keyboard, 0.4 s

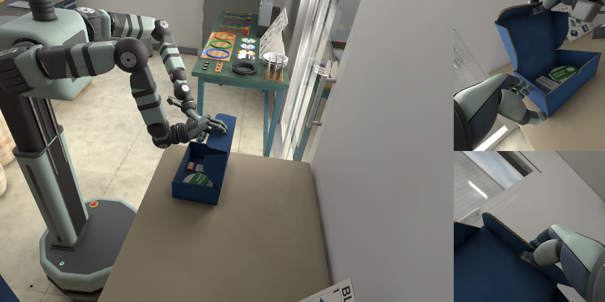R 39 569 825, 94 33 11, 34 -94 -5, 0, tips 11 33 104, 14 43 106, 3 45 106, -12 45 103. L -71 726 978, -13 81 -57, -92 12 38, 49, tips 13 -8 105, 18 -70 106, 3 -71 105, -10 -71 102. Base. Camera 1628, 6 62 78, 100 -9 0

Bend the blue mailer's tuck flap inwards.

R> d1 r7 s1 thumb 0 1 0 middle 0 1 1 L> x1 index 0 -1 -1
